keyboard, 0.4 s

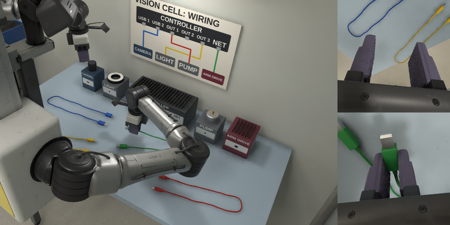R -66 908 948, -6 100 2, 29 0 96, 15. L -281 660 1090, 6 100 2, 28 0 -96, 46. Base. Camera 968, 5 65 76, 100 -8 0

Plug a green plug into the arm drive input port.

R> d55 r8 s15 e17 x15
